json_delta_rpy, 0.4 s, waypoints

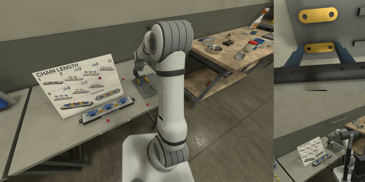R 571 78 888, 0 0 -100, -92 -38 0, 74. Base. Camera 0 144 1434, 64 -5 -77, -8 -100 0

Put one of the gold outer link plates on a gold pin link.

{"arm": {"position": {"x": -1.8, "y": 0.2, "z": 14.7}, "grip": 0.60}}
